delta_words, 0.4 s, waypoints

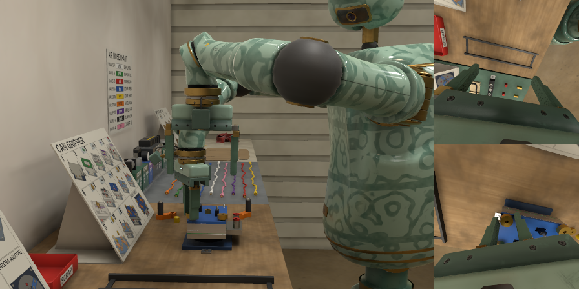R -61 294 1100, -1 100 0, -39 0 92, 32. L -28 152 891, -1 100 -1, 100 1 -5, 108. Base. Camera 384, 0 12 99, 100 0 0

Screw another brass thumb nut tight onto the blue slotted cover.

R left 1 up 1 away 1 ccw 5 close 32 L right 0 tipaway 0 B500500500
